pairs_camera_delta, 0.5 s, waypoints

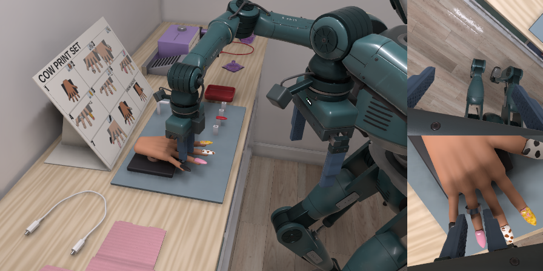R -44 41 931, -1 80 60, 45 -53 72, 24. L 177 32 610, -1 80 60, -19 -59 78, 110. Base. Camera 666, 1 -80 -60

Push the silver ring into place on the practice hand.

R: position x=+0 y=+4 z=+3
